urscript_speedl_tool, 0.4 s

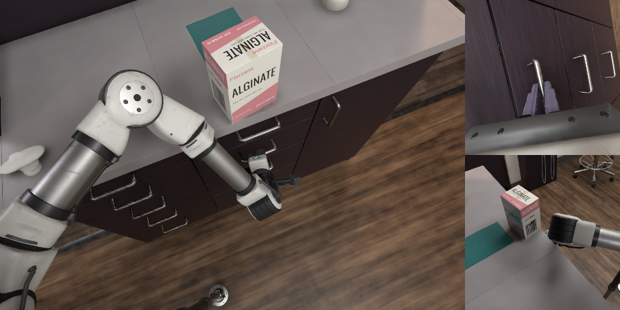R 31 750 332, 1 59 81, 23 79 -58, 10. Camera 1469, -7 91 41, 100 7 0

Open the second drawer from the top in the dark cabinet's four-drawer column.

speedl(in_tool([0.014, 0.034, -0.041, 0.00, 0.00, 0.00]), a=5)
rq_move(255)
